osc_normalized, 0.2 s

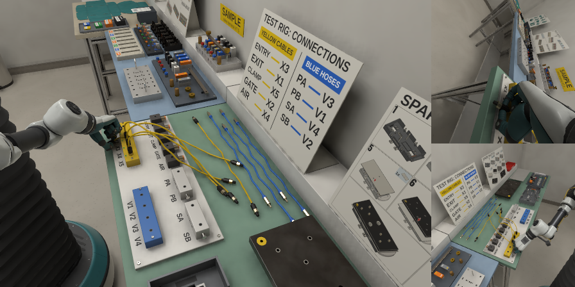R 246 -383 861, 17 -37 -91, 91 42 0, 1, tips 19 35 105, 19 57 107, 6 45 63, -10 43 56, -22 42 51. Base. Camera -312 -964 1480, 71 29 -64, 38 -92 0

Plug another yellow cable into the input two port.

[0.000, 0.000, 0.000, 0.000, 0.000, 0.000, 0.96, -0.006, -0.069, 0.025, -0.014, 0.076, 0.036, 0.000, 0.000, 0.000, 0.000, 0.000, 0.000, 0.000, 0.000, 0.000, 0.000, 0.000, 0.000]
